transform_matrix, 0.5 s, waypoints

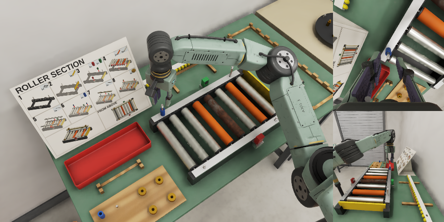R 729 198 1015, 0 0 -100, -86 -51 0, 32. Base. Camera 236 486 1815, 46 -29 -84, -55 -84 -2
matrix: 0.505 -0.863 0.004 0.729 -0.863 -0.505 0.001 0.198 0.001 -0.004 -1.000 1.015; gripper: 0.032
base: 0.000 0.000 0.000

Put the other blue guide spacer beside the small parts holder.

matrix: 0.507 -0.862 0.006 0.729 -0.862 -0.507 -0.002 0.198 0.005 -0.005 -1.000 0.952
